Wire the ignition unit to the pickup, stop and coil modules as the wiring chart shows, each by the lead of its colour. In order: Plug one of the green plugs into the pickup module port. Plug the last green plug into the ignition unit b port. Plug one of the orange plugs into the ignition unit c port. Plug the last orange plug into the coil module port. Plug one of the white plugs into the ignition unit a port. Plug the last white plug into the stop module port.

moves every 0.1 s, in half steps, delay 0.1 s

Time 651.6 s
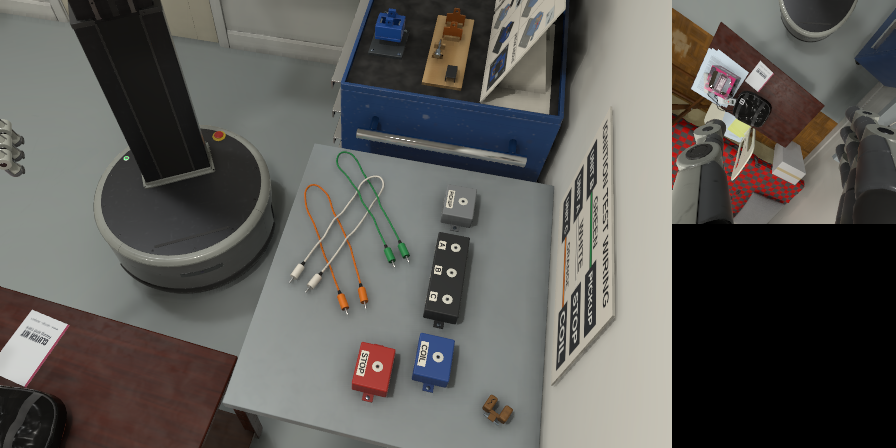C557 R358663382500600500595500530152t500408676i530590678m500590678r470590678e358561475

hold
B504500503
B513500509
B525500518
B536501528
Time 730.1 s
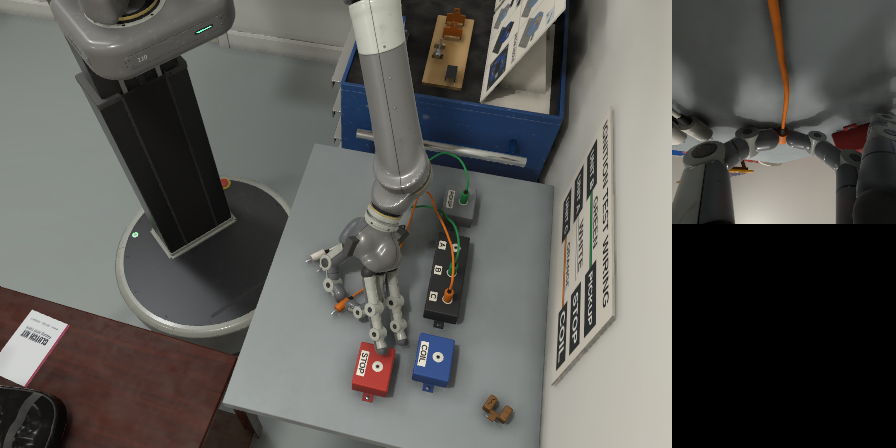C557 R502743364465581453565486426007t500482657i530617664m500513660r470619662e499621464

R500494500t500516491i500495504m500473482r500492506
R498486501t500517490i500496503r500492505
R498474501i500496503r500492505
R498466501t500514492i500496502m500477485r500492505
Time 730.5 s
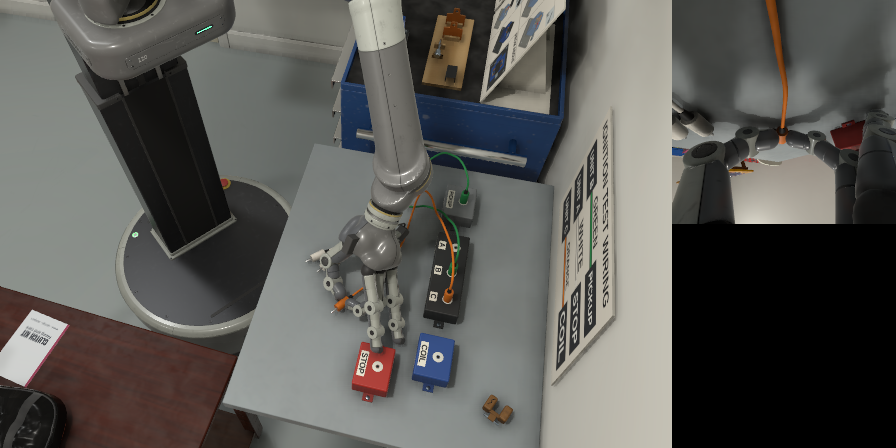C557 R502741364465581453565485426007t500482658i530611668m500512660r470609669e499619464

R500460500t500510494i500495503m500482489r500492505
R500460500t500508496m500487492r500492505
R499474498i500495503
Rr500498501
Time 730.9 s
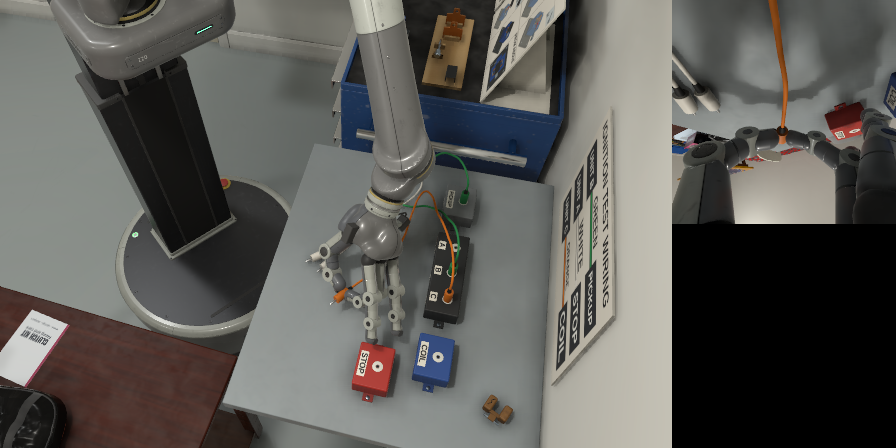C557 R502733364465581453565485426007t500482658i530606671m500512660r470600675e498613466

R500500500
hold
R500496500
R502478499500502497500
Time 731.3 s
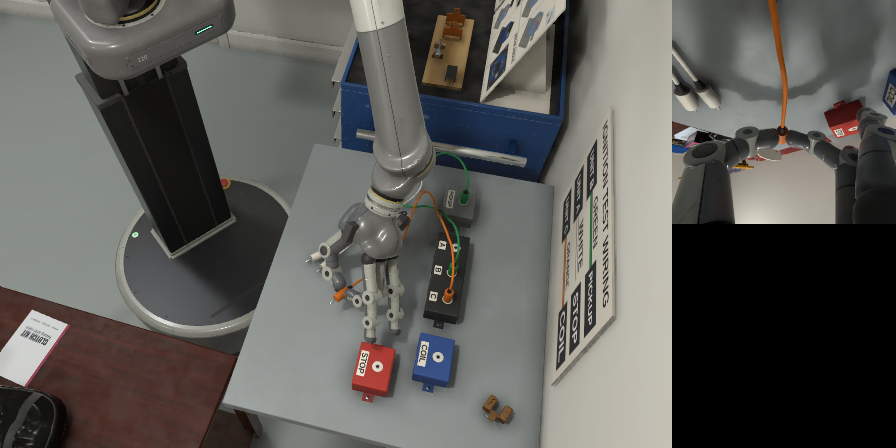C557 R502732364465581453565485426007t500482658i530602674m500512660r470599675e498612466

R506454495501502492500
R515434487505504479500
R523424478511508467500t500509495m500485491
R535430467518514460500t500510494m500483489
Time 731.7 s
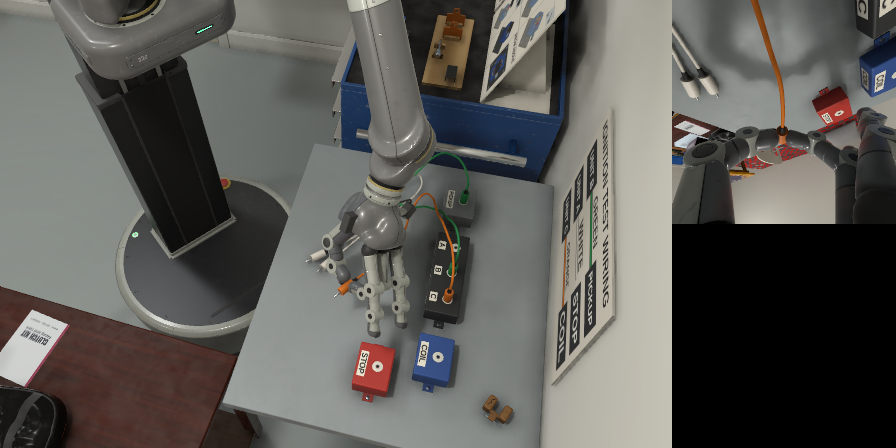C557 R505721362473585456562480424007t500482658i530602674m500512660r470599675e494603464

R542444462525518457500t500512493m500480487
R546458459527522455500t500514491m500478485
R549468459527524453500t500515490m500476483
R546480461525524449500t500517489m500474481
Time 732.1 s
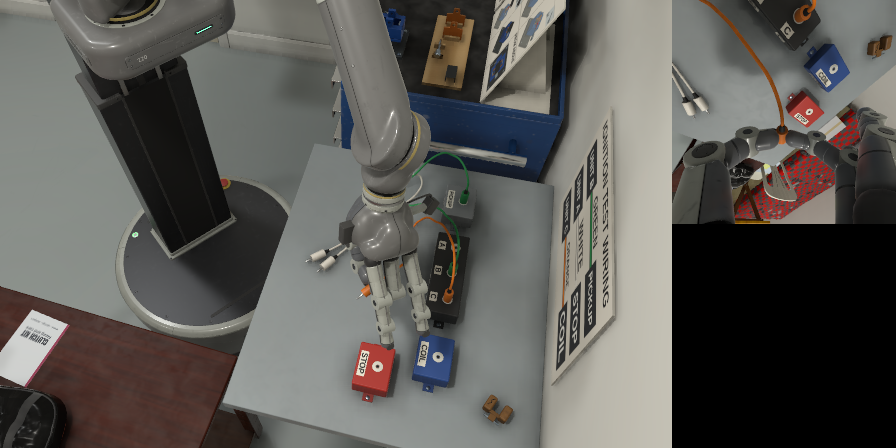C557 R515710354497596474542477412007t500482658i530602674m500512660r470599675e481586446

R542488462521524447500e433482412
R540494466518522447500t500518489m500472481
R538500470515520447500
R532504472511518447500e423500418
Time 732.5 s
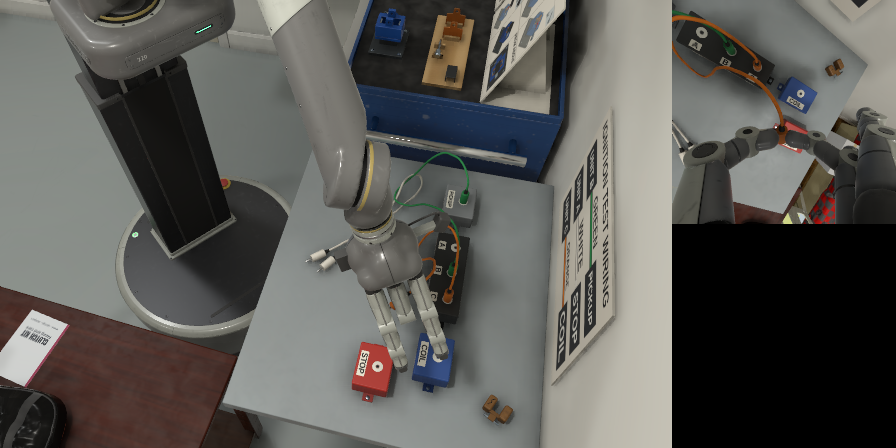C557 R526708346534593486515480403006t500482659i530602674m500511661r470599675e463582422

R527508476509514449500e427510424
R525512479509510451500e428524422
R526516478511510450500e428540419
R527520475511508447500e427560414
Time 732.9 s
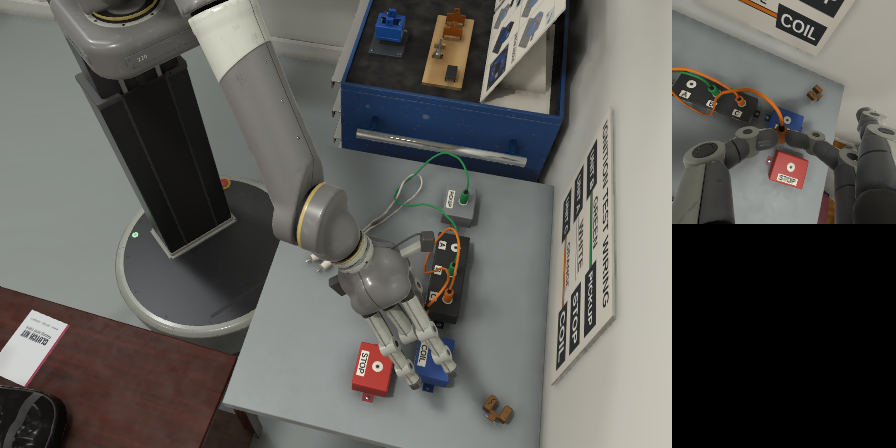C557 R532710342560579488502483401006t500482659i530602674m500511661r470599675e453585411

R528530474513506446500e431586412
R530540473517504445500
R523546478517502455500
R514550485512500472500
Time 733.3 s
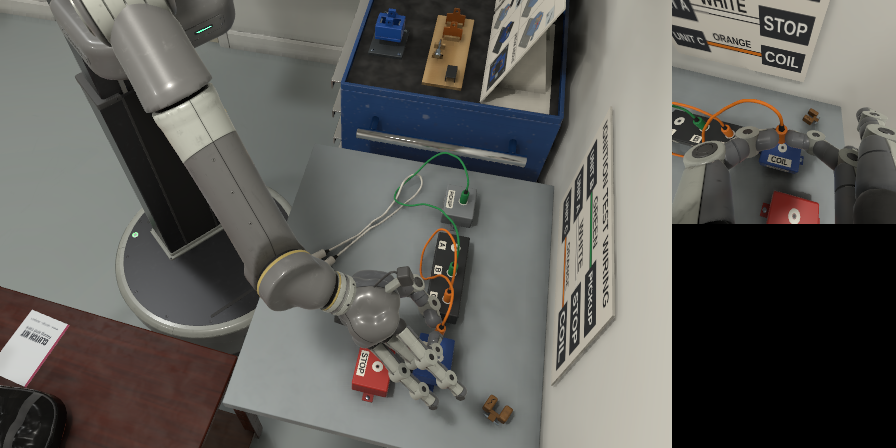C557 R539717336586551493494497400006t500482659i530602674m500511661r470599675e438607391

R508536494505500484500
R503520500
R500506500t500517489m500476483r500499500
Rt500514491i500498501m500481487r500497501
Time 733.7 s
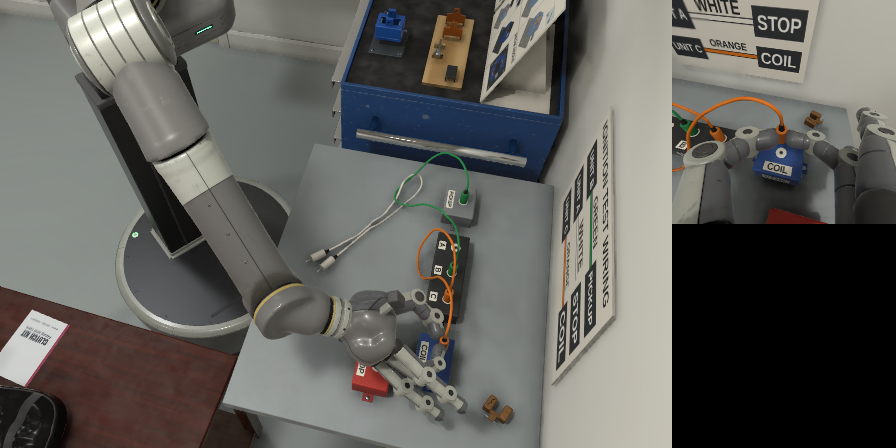C557 R540722335589545494494500400006t500482659i530602674m500511661r470599675e437615388

Rt500510494i500497501m500486492r500496501
Ri500498501
Ri500499500r500497501
R500506500501500502500i500498501
